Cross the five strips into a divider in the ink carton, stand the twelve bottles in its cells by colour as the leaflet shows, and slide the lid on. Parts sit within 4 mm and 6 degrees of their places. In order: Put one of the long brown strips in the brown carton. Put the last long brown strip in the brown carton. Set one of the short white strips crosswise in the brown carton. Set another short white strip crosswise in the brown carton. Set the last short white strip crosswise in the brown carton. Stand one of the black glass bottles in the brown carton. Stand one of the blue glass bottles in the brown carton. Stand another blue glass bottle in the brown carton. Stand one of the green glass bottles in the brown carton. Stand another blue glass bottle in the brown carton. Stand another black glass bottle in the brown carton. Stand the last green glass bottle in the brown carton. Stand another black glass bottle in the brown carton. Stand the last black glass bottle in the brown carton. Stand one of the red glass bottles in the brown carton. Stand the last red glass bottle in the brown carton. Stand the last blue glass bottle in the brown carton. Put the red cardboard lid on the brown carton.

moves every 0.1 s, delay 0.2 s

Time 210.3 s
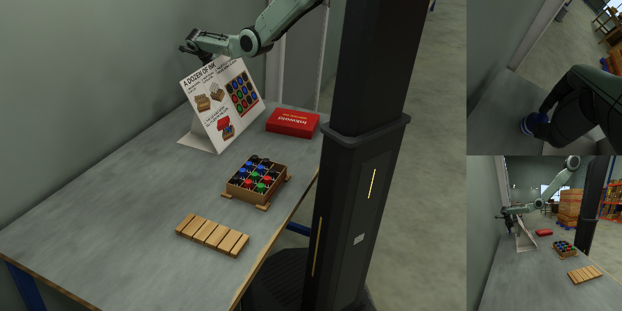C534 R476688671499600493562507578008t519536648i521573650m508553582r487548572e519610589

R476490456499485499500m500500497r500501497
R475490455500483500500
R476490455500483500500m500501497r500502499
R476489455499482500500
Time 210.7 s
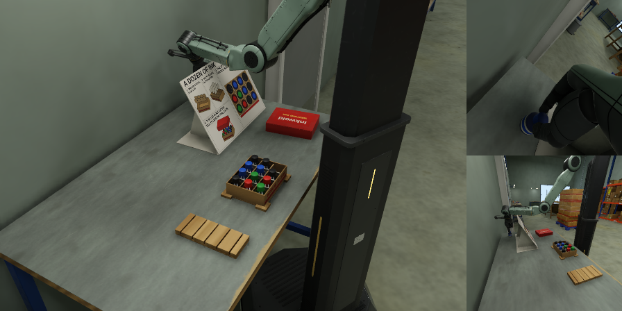C534 R466684652501600493546506589008t519536648i521573650m508553578r487550568e522619576

R475490455499482500500
R475490455499483500500
R475490455499484500500
R476490455499484500500
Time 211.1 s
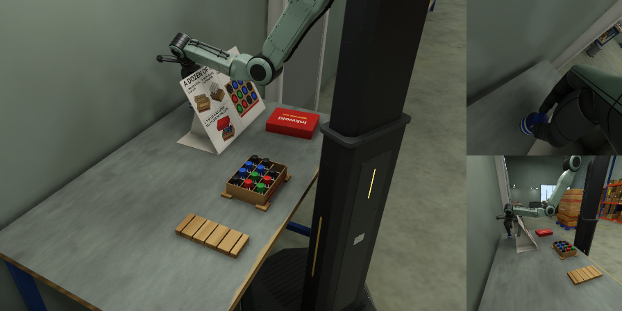C534 R455679632503600493521506598008t519536648i521573650m508554575r487551568e525625563

R476490455499484500500
R477489454499484500500
R478489453499485500500
R479490453499486500500
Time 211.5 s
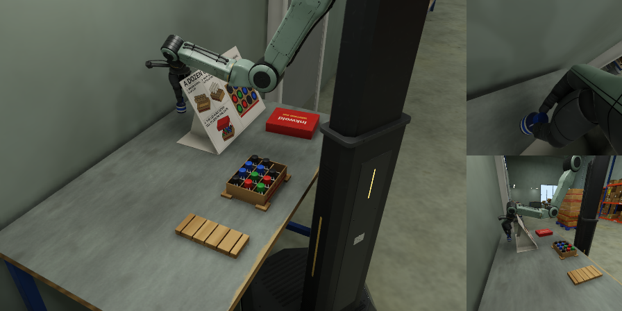C534 R444674612505600494496506600008t519536648i521573650m508554575r487551568e526627555

R481490453499486500500
R483489452499486500500
R486489451499487500500
R489489451499488501500
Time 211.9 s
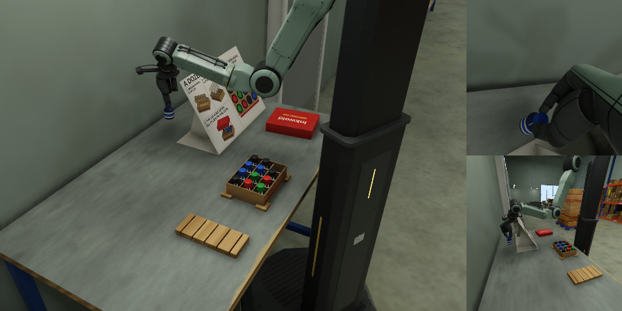C534 R435670590507600495474506596008t519536648i521573650m508554575r487551568e526628548

R495489451499488500500
R502490453499489500500
R511491460499490500500
R520493467499491500500
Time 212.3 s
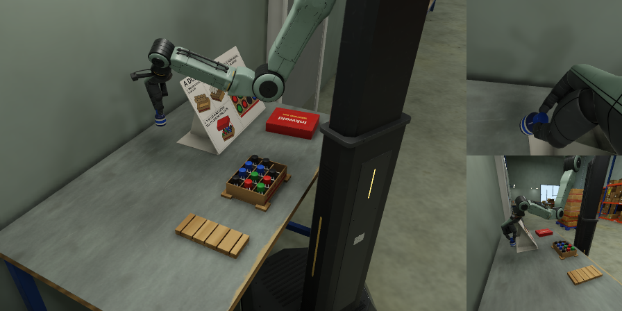C534 R431665568507600497456506590008t519536648i521573650m508554575r487552568e527629542

R531496471499491500500
R539497474499491500500
R545500480499491499500
R548504487500491499500
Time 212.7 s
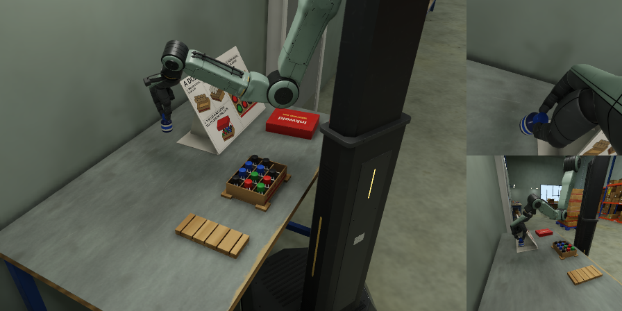C534 R442662553507600497443506582008t519536648i521573650m508554575r487552568e537632538

R547509497500493499500
R543512506499495499500
R536512510
R527509508500499500500
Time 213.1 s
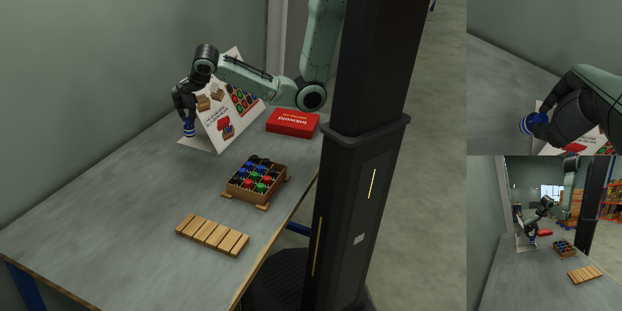C534 R462664549507600499434506575008t519536648i521573650m508554575r487552568e558637538

R514505504
R504502501
R500500500500500499500t502515496i502486496r500500499
hold
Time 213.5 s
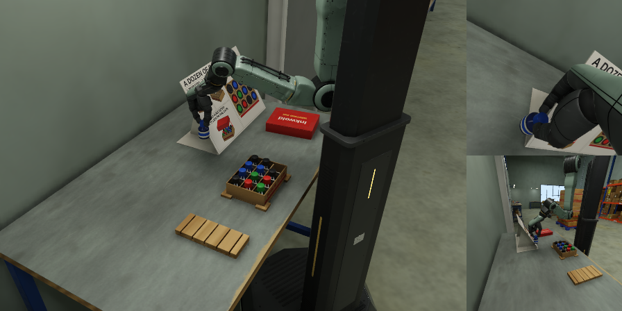C534 R472668552507600498432506573008t519536648i521573650m508554575r487552568e572637539

hold
B493500493
B479500482
B466501471
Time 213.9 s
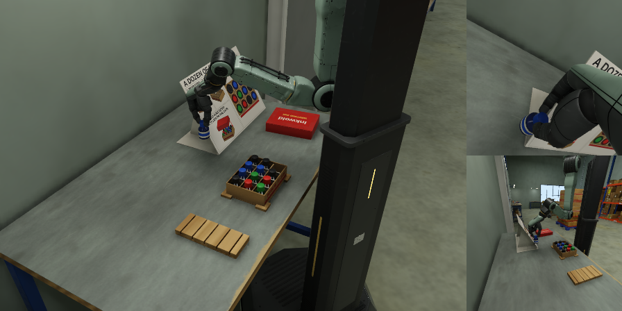C534 R472668552508600498433507574008t519536648i521573650m508554575r487551567e572637539

R503498496 B457501463
B453502461
B456502462
B463501469
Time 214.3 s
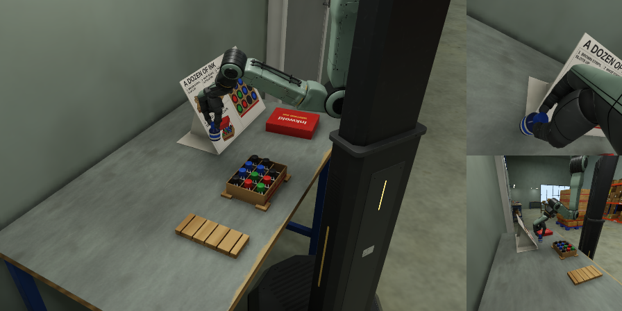C534 R484668548508600498440507579008t519536648i521573650m508554575r487551567e580637528

B475501480
B488500490
B493500496
B487500492
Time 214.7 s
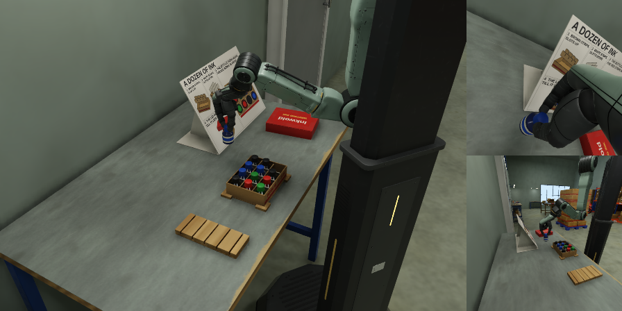C534 R493668543507600497447506584008t519536648i521573650m508554575r487551567e589637514

B476501484
B466501478
B457501475
B451501470
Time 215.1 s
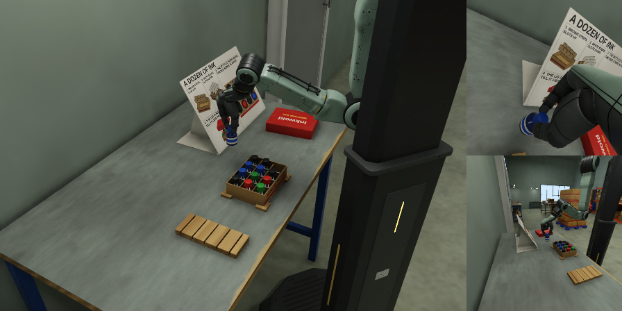C534 R498668541508600496450507586008t519536648i521573650m508554575r487551567e592637508

B446502466
B444502464
B443502464
B445502465
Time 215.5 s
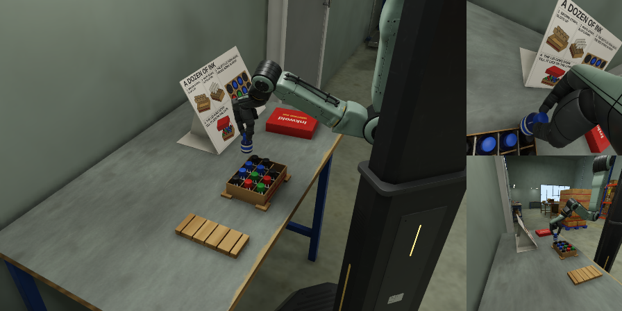C534 R510668528507600496459507591008t519536648i521573650m508554575r487551567e601637488

B448502468
B453501472
B461501476
B470501480
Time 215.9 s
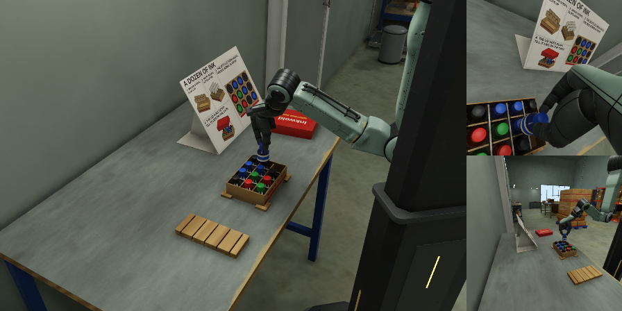C534 R523668513507600495468506595008t519536648i521573650m508554575r487551567e608637464

B480501487
B490500495
hold
hold
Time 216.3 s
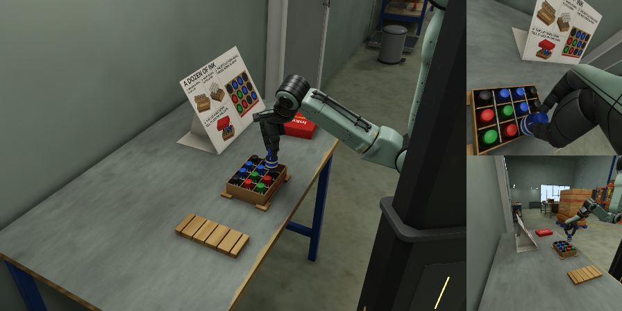C534 R528668505506600495473506596008t519536648i521573650m508554575r487551567e611637450

hold
hold
hold
R503497504 B500500500
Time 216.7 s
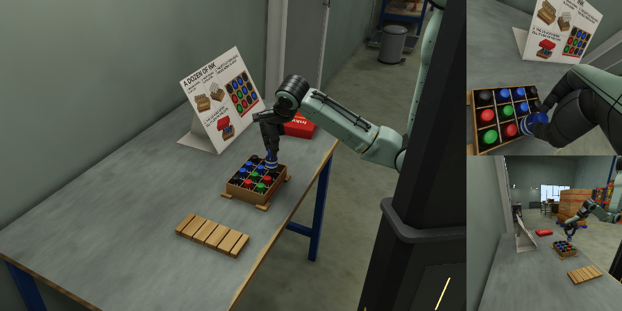C534 R528668506506600495473507596008t519536648i521573650m508554575r487551567e611637449

R506496510
R509499518
R513504524
R514507525500499500500
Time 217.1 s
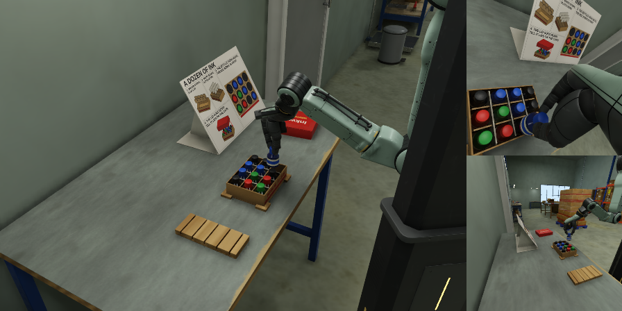C534 R529667509506600495473507596008t519536648i521573650m508554575r487551567e611637449

R513508522
R509510515
R505511507
R502507502
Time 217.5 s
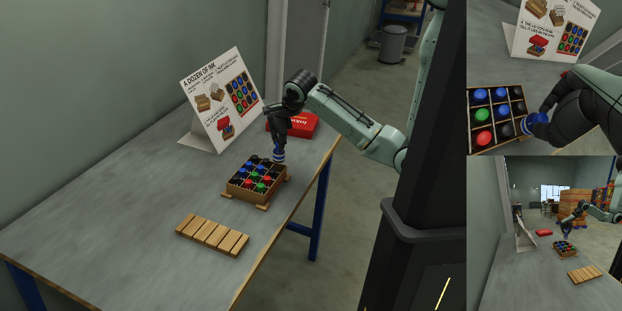C534 R535670519506600494472507596008t519536648i521573650m508554575r487551567e611637448

R500502500
hold
hold
hold
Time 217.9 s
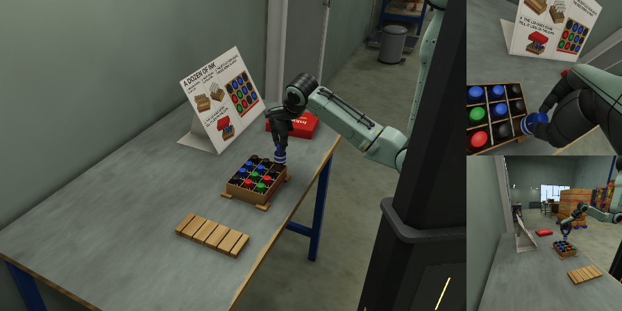C534 R536673520507600495472507596008t519536648i521573650m508554575r487551567e612637447

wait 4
R499504499501500501500
R499509499503500502500
R499511499503500501500
R499509499503500501500
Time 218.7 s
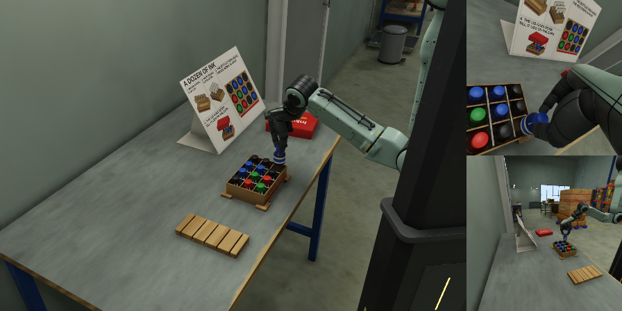C534 R535674520505600496472505596008t519536648i521573650m508554575r487551567e613636446

R500505499
hold
R500500500
hold
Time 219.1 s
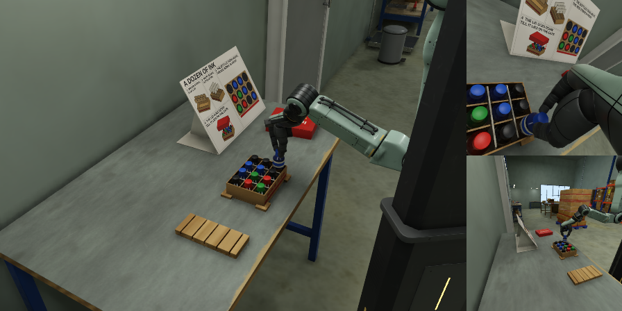C534 R535678520504600499472502596008t519536648i521573650m508554575r487551567e615636445

hold
R500504501
R500509501
R500512501
R500513501
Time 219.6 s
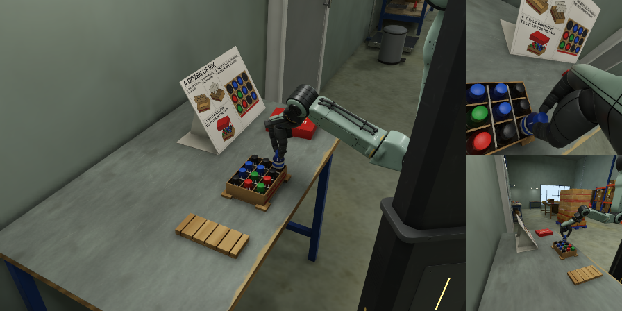C534 R535679520504600499472502596008t519536648i521573650m508554575r487551567e615636445

R500515500
R500516500
R500516500
R500514500
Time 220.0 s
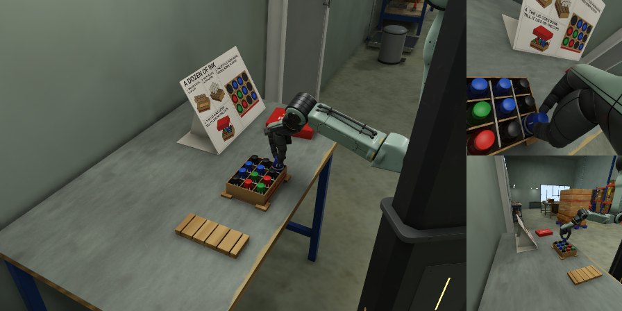C534 R535685520504600499472502596008t519536648i521573650m508554575r487551567e616636444

R500508500
hold
hold
hold
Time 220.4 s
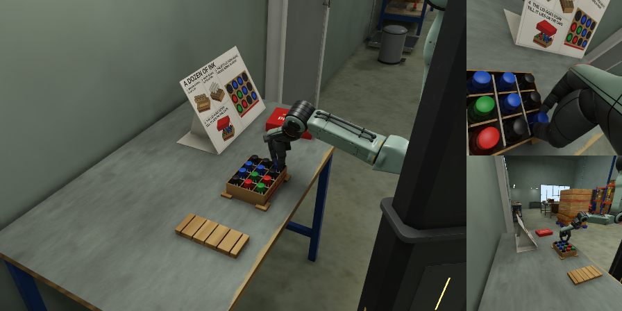C534 R535690520504600499472502596008t519536648i521573650m508554575r487551567e616636444

R500500500t501507498i501493498
R500501500t499500500i500499500
Rt500499500i500501500
hold
Rt500499500i500501500
Ri500501500
Rt500495500i499505500m500500501r500500501
R500498500t501493500i499509499m500500502r500498506
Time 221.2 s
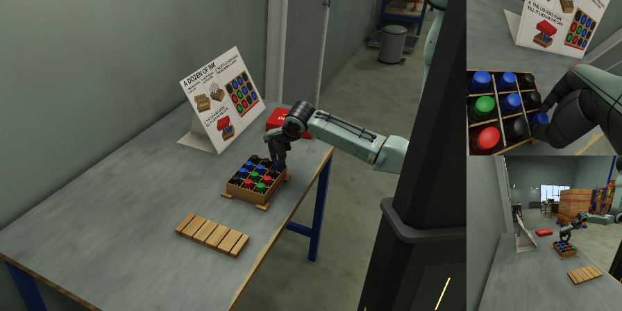C534 R535691520504600499472502596011t519534648i521575650m508554575r487551567e616636444

R501490501i499507499m500498508r500497508
R501483505t500498500i499503500m500498510r500497508
R504483516500502500500t500501500m500498509r500499506
R507486528500504500500m500500506r500500504
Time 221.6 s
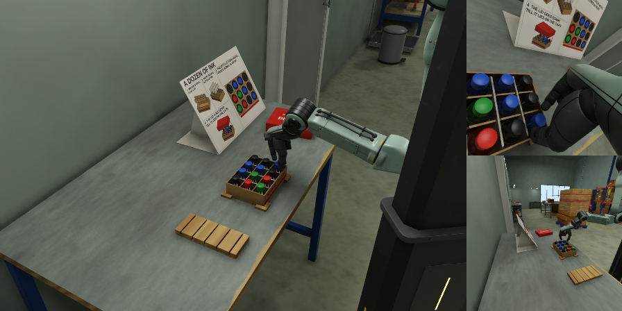C534 R535688521504600499472502596021t520528648i520583649m508553580r487549574e616636444

R509491539500507500500m500500503r500500503
R512497547500510501500m500501502r500500502
R513500550500512501500m500501502
R513501551501513500500
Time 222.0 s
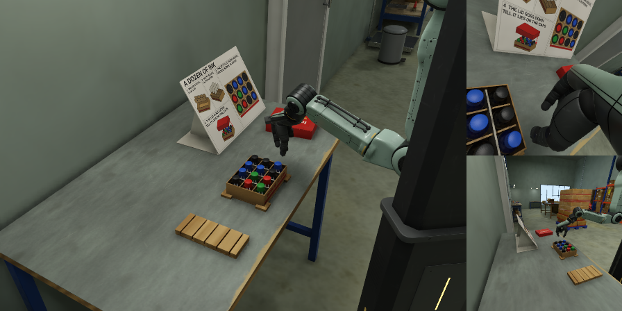C534 R539683535503600499480502598019t520529648i520583650m508552588r487548579e610637447

R512501551502513500500
R512502551502512500500
R513502551501512500500
R513502551501513501500
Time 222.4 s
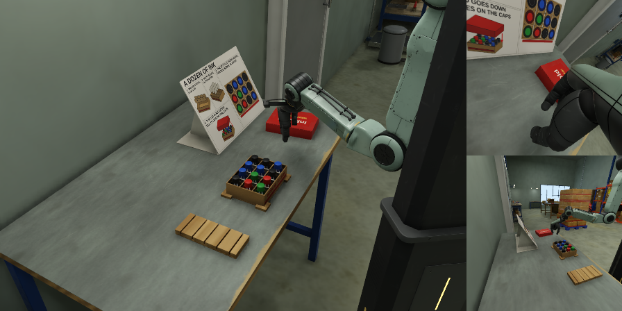C534 R544683557502600498499502600020t520529648i520583650m508553589r487548580e601636458

R512502552502513501500
R512502552502512500500
R512502551501512500500
R513502550501512500500
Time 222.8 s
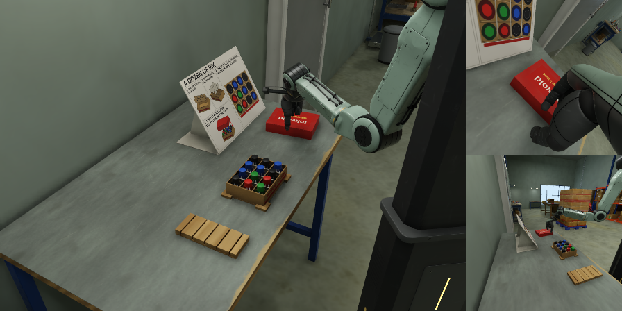C534 R550684580500600498518501598020t520529648i520583650m508553589r487548580e593634474

R512502547502511500500
R510503542502509500500
R507505532
R505506521501502500500
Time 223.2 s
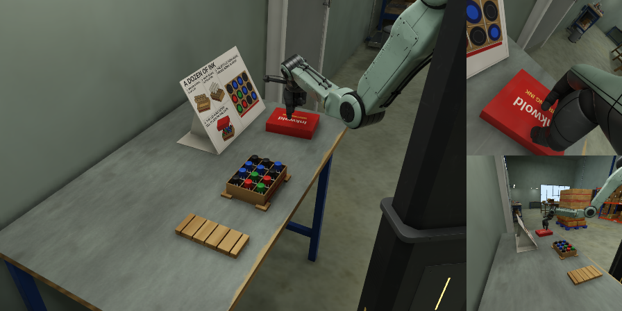C534 R556686602499600499535501594020t520529648i520583650m508553589r487548580e587626492

R502504510
hold
hold
hold
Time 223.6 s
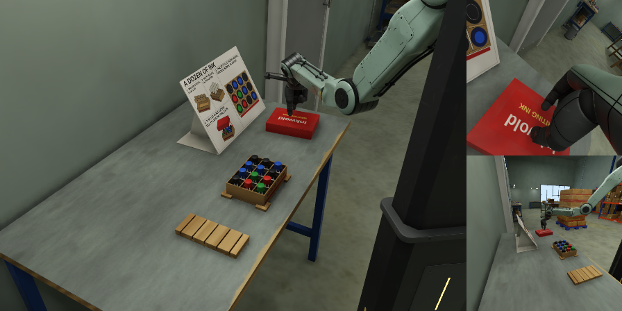C534 R558687610499600499538501593020t520529648i520583650m508553589r487548580e584621501

Ri500501500
Rt500491502i500512500m500501505r500500501
Rt500470501i499530497m498514526r499501514
Rt500444491i503555486m496554545r497528546
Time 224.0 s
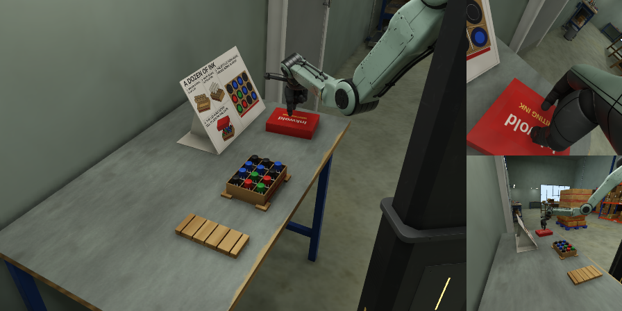C534 R558687610499600500538500593020t520529648i520584650m508553589r487548580e585621501

Rt499441480i502553480m496586535r495582550
Rt499459480i507539481m499586510r497602526
Rt499480483i506519488m501553492r500577498
Rt501493492i505509494m501521492r502529491
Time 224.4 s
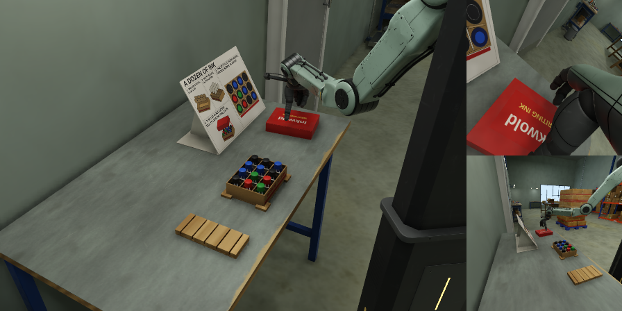C534 R558688610499600500538500593115t519468638i522642635m504619637r483598635e585621501

Rt501496496m501507497r501511493
Rt501500500i500498502m500501501r500502500
R500507500t500505503i500494506m500496505r500498503
R500515500i500493506m500494505r500496504
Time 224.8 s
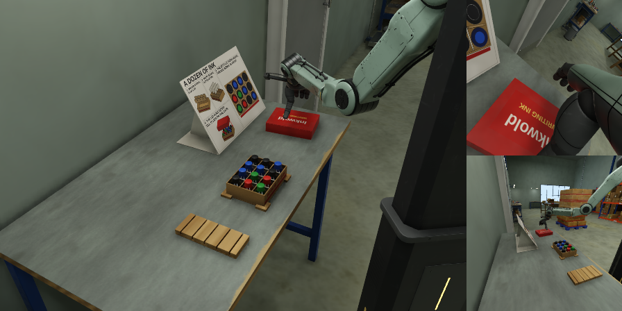C534 R558688610499600500538500593115t520456627i527655627m505655628r484653625e585621501

R500519501501500500500t500505503i500495504m500494505r500496504
R500520501t500503505i500498501m500499501
R500519500t500502501i500498501m500499500
R500517500t500500499i500499501m500499501
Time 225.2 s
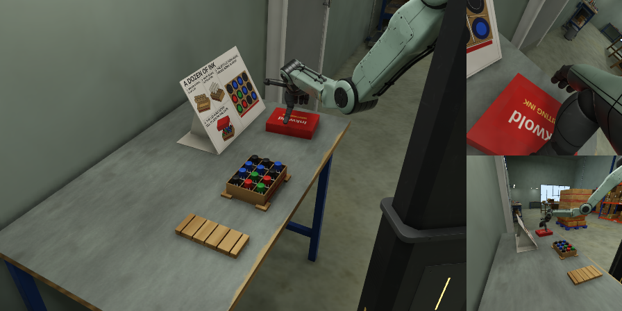C534 R558694610500600500538500593115t520462630i527648633m505649634r484649629e584621502

R500510500t500501501i500501500m500499500
R500503500t500504504i500498501m500499501
Rt500509506i500495502m500497501
Rt500500501i500499500m500501500
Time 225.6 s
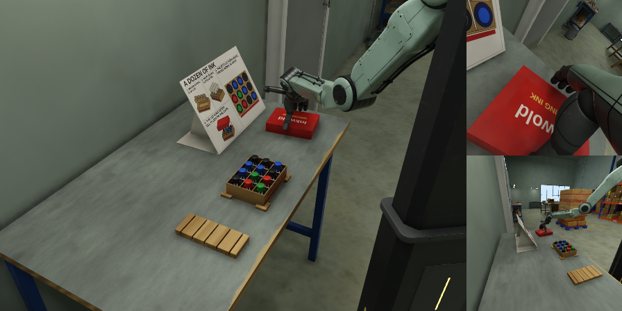C534 R558700610500600500538500593115t520464632i527648634m505648634r484648630e583619504

Rt500497499m500500501r500499501
R500501500t500495497i500499502m500497503r500496504
Ri500494506m500492506r500492506
Ri500490508m500490508r500490508
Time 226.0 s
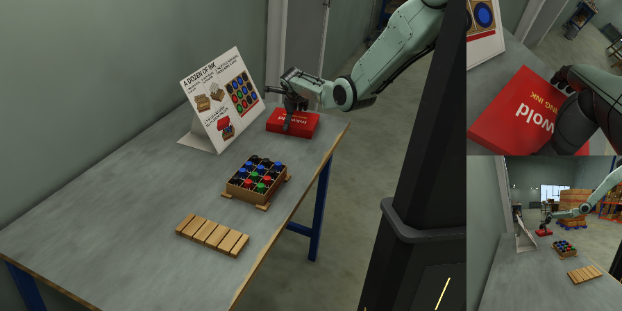C534 R558700610500600501538500593115t520465634i527646634m505648635r484648631e583620504

Ri500489508m500489508r500489508
Ri500489507m500489507r500489507
Ri500489507m500489507r500489507
Ri500489506m500489505r500489504
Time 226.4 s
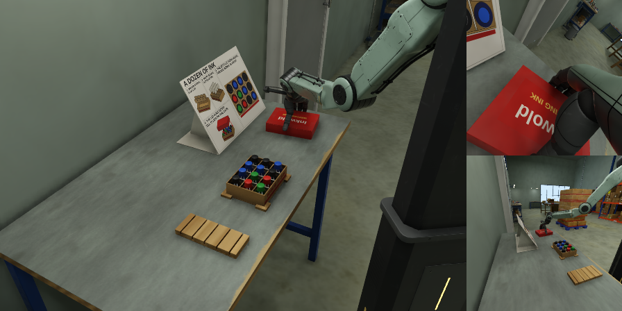C534 R558700610499600501538500593115t520463633i527635643m505636644r484636640e583619504

Ri500501499m500489503r500489502
Rm500488501r500489500
Rt500507504i500494502m500501500r500499500
R500502499t499509506i500491504r500499501
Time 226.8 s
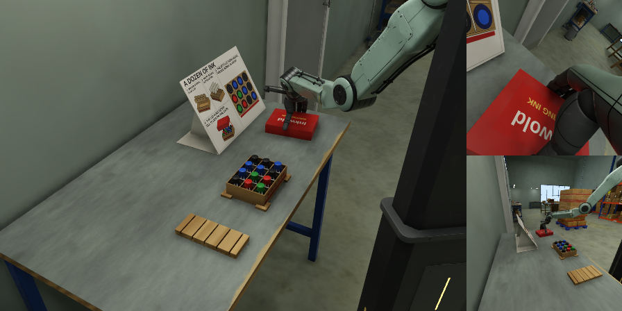C534 R558700610499600501538499593115t520461631i527629647m505624650r484623645e583619504

Rt499510507r500500501
Rt499507505i500496502m501500500
Rm500499500r501499500
R501503500500500499500t498502500i500491503
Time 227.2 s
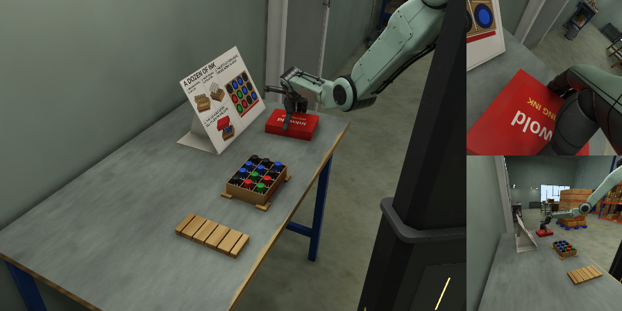C534 R558700610499600501538500593115t521463634i527628648m505625650r483624645e583619504

R501494500r501497501
R501482499500499499500
R499472494500495500500t502500499i500494502m500498500r500496501
R496465489501491500500t503504503i500498501m500496501r500499500
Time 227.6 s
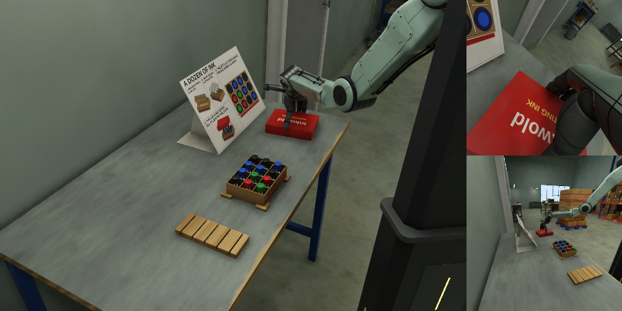C534 R558697610500600500538500593115t517467636i527625649m505625650r484624645e583620503

R493466482500488500500t503505503i500499500m500496500
R489471474500484500500t502502502i500502499r499498500
R486478468500482500500t501504503i500500499m500496500r499495500
R484486463500481500500t500507504i500499499m500495500r500495500
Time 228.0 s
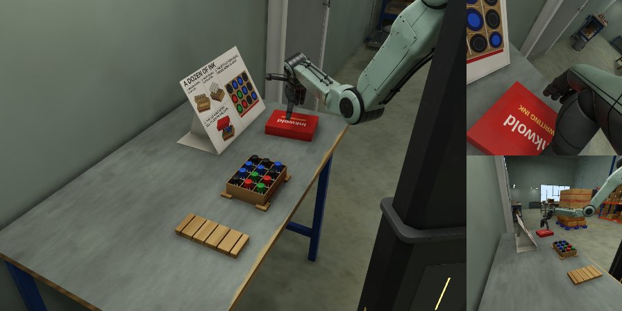C534 R555683604499600501523499597115t519473639i527618651m505621650r484622645e587625495

R483492460499481501500i500497500
R483497459499481501500t500502501i500498500
R482499459499481501500r500499500
R482500459499481501500t500497499i500499500m500499500
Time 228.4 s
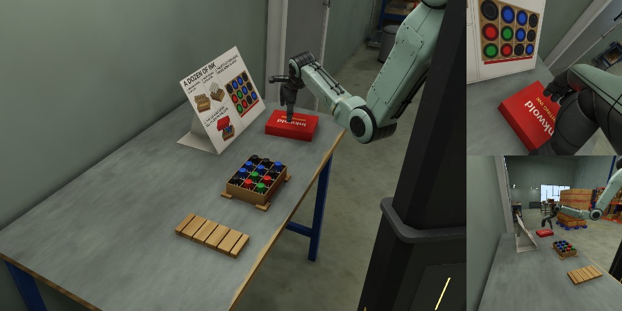C534 R548677587499600502495498600115t519479643i527617650m505616650r484617645e592631481

R483500459499481501500t500500499i500493501m500495500
R483500459500481501500t500491494i500500499m500501500
R483499459500481501500t500495496m500501500
R482499459499481500500t500499500i500504499m500503500
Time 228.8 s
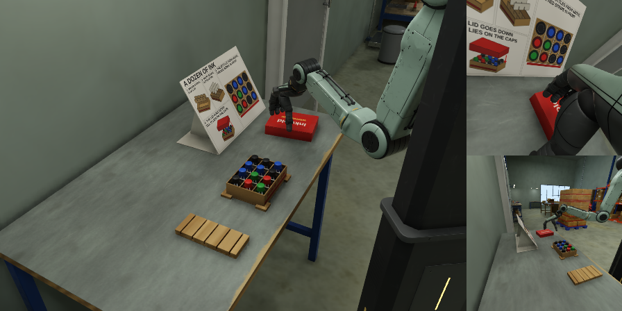C534 R540677569498600501466498594115t519477642i527612651m505613650r484617645e596635469

R482500459499481500500t500507505
R482500459499482501500t500510506
R483500459498482501500t500506503
R483499459498481501500t500501500
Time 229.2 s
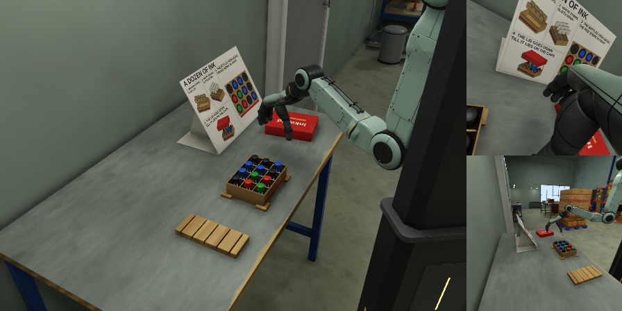C534 R533676551498600501441498581115t519476642i527616650m505616650r484616645e601636459

R482499458499481501500t500498499
R482500457499481501500
R482501459499484501500
R484502463498489501500t500499500i500495501m500498500
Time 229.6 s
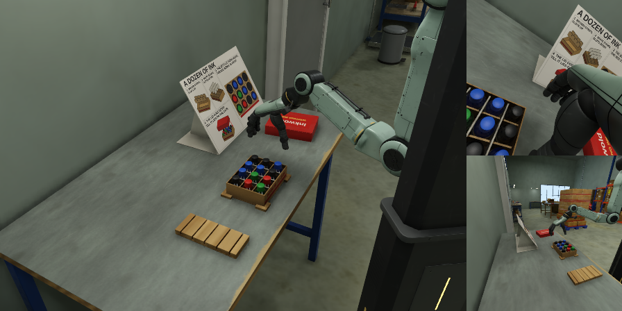C534 R525676532497600500421498561115t519479643i527616650m505616650r484616645e605637452

R487505470498493500500t501504501i500489502m500494500
R492508481t500491494i500501500m500501500
R496507490t500495496m500502500
Rt500498499
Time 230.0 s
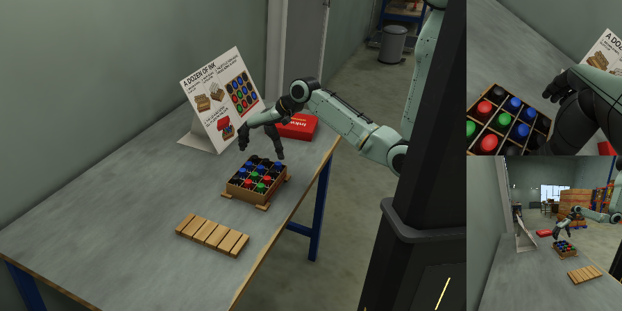C534 R518677518497600498412498548112t520480643i527609651m505612650r484616645e608637449

Rt500507505
Rt500508505
Rt500504502
Rt500499499
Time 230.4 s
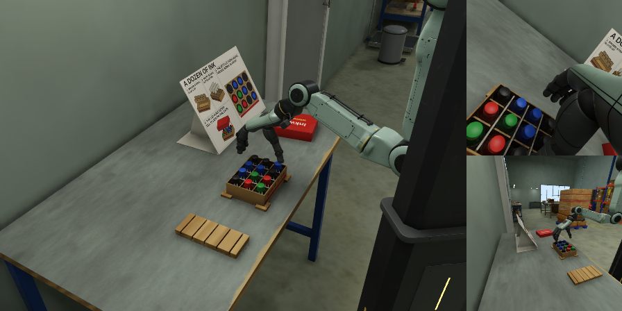C534 R518679516497600498412498548115t520478643i527615650m505615650r484616645e609637448

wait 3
Rt500499500i500495501m500498500
Rt500505501i500489501m500494500
Rt501516505i500483502m500491500
Rt500487493i500505499m500503500
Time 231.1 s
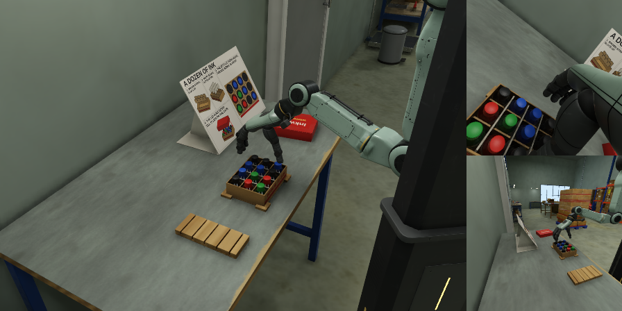C534 R518679516497600498412498548115t520478643i527615650m505615650r484616645e609637448

Rt500486493m500506500
Rt500489495
Rt500504502
Rt500510506
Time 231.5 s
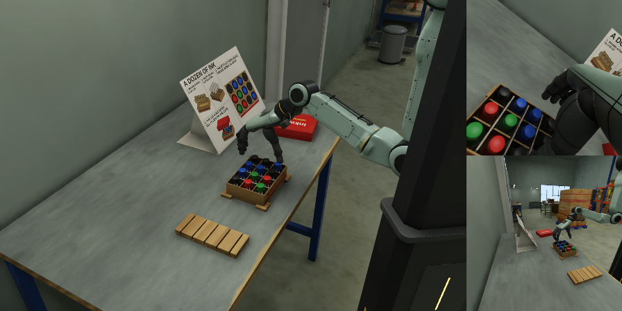C534 R518679516497600498412498548115t520473640i527612651m505614650r484616645e609637448

hold
Rt500504502
Rt500499499
hold
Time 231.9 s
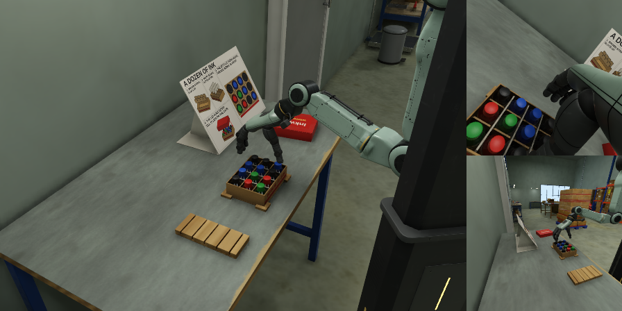C534 R518679516497600498412498548115t520479644i527615650m505616650r484616645e609637448

hold
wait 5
Rt500499500i500496501m500498500
Rt500504501i500489502m500494500
Rt500515504i500483501m500491500
